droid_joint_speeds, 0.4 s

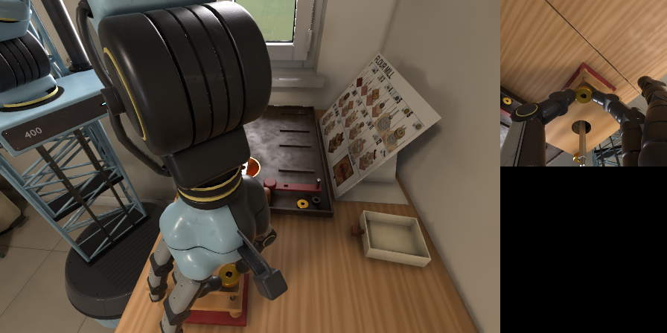R joints -15 41 -26 91 21 53 93, 786 -37 1026, 0 1 -100, -37 -93 0, 24, tips 0 -25 175, 30 95 176, 0 22 178, -30 95 176. Torso joints 555. Camera 912 -141 1364, -46 60 -66, 81 59 -3

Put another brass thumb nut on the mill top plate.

[-0.01, 0.00, -0.01, 0.00, 0.00, 0.00, 0.02, 0.82, 0.000, -0.024, 0.006, 0.000, 0.000, 0.000, 0.000, 0.038, 0.012, 0.000, 0.000, 0.000, 0.000]
